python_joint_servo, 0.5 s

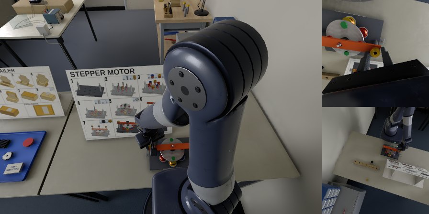R joints -39 24 122 0 34 -167, 278 176 119, 0 -1 -100, -44 90 -1, 32. Torso joints 590. Base. Head -3 53. Camera 14 150 758, 60 -4 -80, -6 -100 0
arm.servo_j([-0.681, 0.424, 2.138, -0.008, 0.587, -2.914])
arm.gripper.move(0.032)
torso.move(0.590)
base.move(0.000, 0.000, 0.000)
head.move(-0.061, 0.924)

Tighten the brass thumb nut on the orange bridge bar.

arm.servo_j([-0.684, 0.425, 2.141, -0.009, 0.583, -2.878])
arm.gripper.move(0.017)
head.move(-0.059, 0.924)
